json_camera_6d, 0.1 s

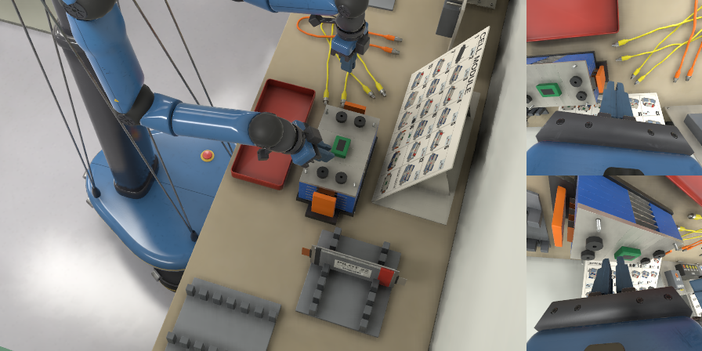R 148 -53 1764, 64 20 74, -29 -83 47, 12. L 210 -274 1840, 6 51 86, 55 -73 40, 4. Base. Camera 1677, -2 -48 -87
{"right": {"position": [0.148, -0.053, 1.764], "rotation": [-0.712, 0.519, 0.473, -0.294, -0.832, 0.471], "gripper": 0.012}, "left": {"position": [0.210, -0.274, 1.840], "rotation": [-0.831, -0.451, 0.326, 0.553, -0.733, 0.396], "gripper": 0.004}, "base": [0.000, 0.000, 0.000]}

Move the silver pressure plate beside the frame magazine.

{"right": {"position": [0.133, -0.067, 1.775], "rotation": [-0.505, 0.657, 0.559, -0.332, -0.746, 0.577], "gripper": 0.011}, "left": {"position": [0.210, -0.274, 1.840], "rotation": [-0.831, -0.451, 0.324, 0.553, -0.734, 0.394], "gripper": 0.007}, "base": [0.000, 0.000, 0.000]}
